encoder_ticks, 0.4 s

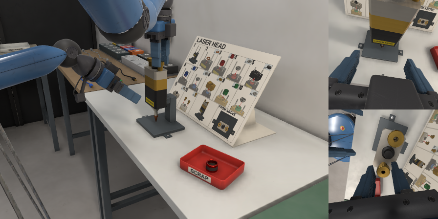R joints -39 44 64 0 -109 110, 543 153 240, 0 0 -100, 95 32 0, 34. L joints 4 -24 121 14 -48 -19, 454 200 144, 76 -13 -64, -17 -98 0, 94. Torso joints 819. Base. Camera 15 -511 453, 58 71 -40, 77 -63 0
1610,2551,2777,2048,813,3296,34,2092,1775,3421,2211,1500,1836,94,819,0,0,2048

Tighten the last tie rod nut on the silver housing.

1609,2550,2780,2046,813,2673,34,2092,1775,3421,2211,1500,1836,94,819,0,0,2048
